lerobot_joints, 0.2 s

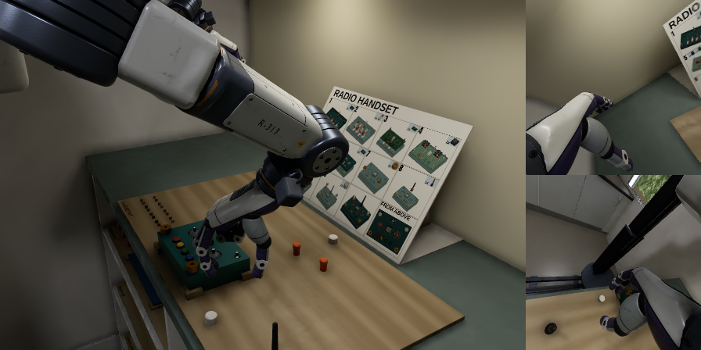R joints 48 85 -80 93 114 -83 -135, 295 -471 132, 0 0 -100, -71 71 0, 52, tips 15 14 124, 23 80 125, 6 80 125, -10 40 66, -21 39 60. L joints 94 37 -107 90 -122 56 -114, 664 167 269, 0 0 -100, -100 1 0, 96, tips 15 12 123, 21 -106 124, 4 -106 125, -13 -106 122, -28 -104 102. Torso joints 887. Base. Camera 21 -934 509, 53 75 -39, 82 -58 0
{"right_j1.pos": 48.0, "right_j2.pos": 84.8, "right_j3.pos": -80.0, "right_j4.pos": 93.5, "right_j5.pos": 113.7, "right_j6.pos": -83.1, "right_j7.pos": -135.3, "right_grip.pos": 54, "right_thumb_x.pos": 15.0, "right_thumb_y.pos": 13.6, "right_thumb_z.pos": 124.0, "right_index_x.pos": 23.5, "right_index_y.pos": 80.0, "right_index_z.pos": 125.1, "right_middle_x.pos": 6.3, "right_middle_y.pos": 80.3, "right_middle_z.pos": 125.2, "right_ring_x.pos": -10.0, "right_ring_y.pos": 40.4, "right_ring_z.pos": 66.1, "right_little_x.pos": -21.4, "right_little_y.pos": 38.8, "right_little_z.pos": 59.7, "left_j1.pos": 93.9, "left_j2.pos": 37.2, "left_j3.pos": -106.6, "left_j4.pos": 90.0, "left_j5.pos": -121.7, "left_j6.pos": 56.0, "left_j7.pos": -113.7, "left_grip.pos": 100, "left_thumb_x.pos": 15.0, "left_thumb_y.pos": 12.1, "left_thumb_z.pos": 123.1, "left_index_x.pos": 21.1, "left_index_y.pos": -105.7, "left_index_z.pos": 124.2, "left_middle_x.pos": 3.9, "left_middle_y.pos": -106.2, "left_middle_z.pos": 125.3, "left_ring_x.pos": -12.6, "left_ring_y.pos": -105.9, "left_ring_z.pos": 121.6, "left_little_x.pos": -28.2, "left_little_y.pos": -104.4, "left_little_z.pos": 102.2, "t1.pos": 886.7, "forward.pos": 0.0, "left.pos": 0.0, "turn_left.pos": 0.0}

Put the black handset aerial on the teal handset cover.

{"right_j1.pos": 45.1, "right_j2.pos": 87.8, "right_j3.pos": -79.9, "right_j4.pos": 81.2, "right_j5.pos": 125.2, "right_j6.pos": -79.3, "right_j7.pos": -135.4, "right_grip.pos": 54, "right_thumb_x.pos": 15.1, "right_thumb_y.pos": 13.5, "right_thumb_z.pos": 124.0, "right_index_x.pos": 23.5, "right_index_y.pos": 80.1, "right_index_z.pos": 125.0, "right_middle_x.pos": 6.2, "right_middle_y.pos": 80.0, "right_middle_z.pos": 125.1, "right_ring_x.pos": -10.1, "right_ring_y.pos": 40.4, "right_ring_z.pos": 66.1, "right_little_x.pos": -21.2, "right_little_y.pos": 38.9, "right_little_z.pos": 59.9, "left_j1.pos": 93.9, "left_j2.pos": 37.1, "left_j3.pos": -106.6, "left_j4.pos": 90.0, "left_j5.pos": -121.6, "left_j6.pos": 56.0, "left_j7.pos": -113.7, "left_grip.pos": 100, "left_thumb_x.pos": 15.0, "left_thumb_y.pos": 12.0, "left_thumb_z.pos": 123.1, "left_index_x.pos": 21.1, "left_index_y.pos": -105.7, "left_index_z.pos": 124.2, "left_middle_x.pos": 4.0, "left_middle_y.pos": -106.2, "left_middle_z.pos": 125.3, "left_ring_x.pos": -12.6, "left_ring_y.pos": -105.9, "left_ring_z.pos": 121.5, "left_little_x.pos": -28.2, "left_little_y.pos": -104.4, "left_little_z.pos": 102.2, "t1.pos": 886.7, "forward.pos": 0.0, "left.pos": 0.2, "turn_left.pos": 0.0}
